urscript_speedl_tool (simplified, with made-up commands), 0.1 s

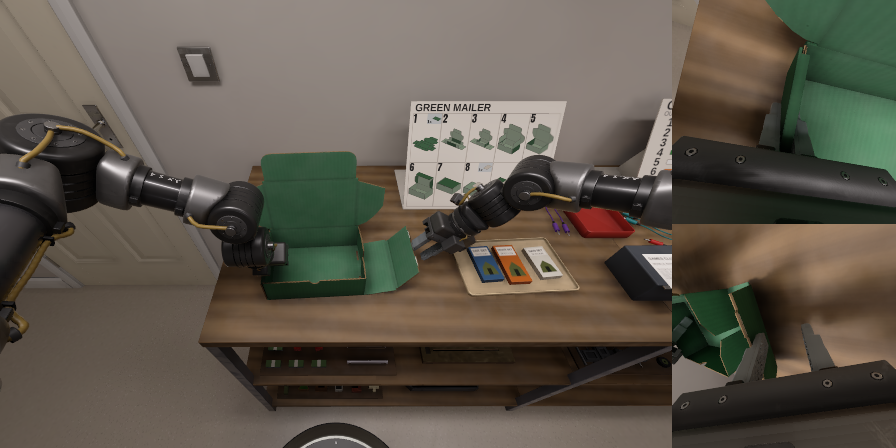R 201 575 417, -54 84 4, 84 54 4, 43. L -164 601 410, -2 88 47, 100 0 5, 9. Base. Head 0 49. Camera 627, 0 75 66, 100 0 0

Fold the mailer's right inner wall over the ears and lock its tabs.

right: speedl(in_tool([0.000, 0.000, 0.000, 0.00, 0.00, 0.00]), a=5)
right: rq_move(156)
left: speedl(in_tool([0.000, 0.000, 0.000, 0.00, 0.00, 0.00]), a=5)
left: rq_move(234)
set_base([0.000, 0.000, 0.00])
set_head([0.00, 0.00])
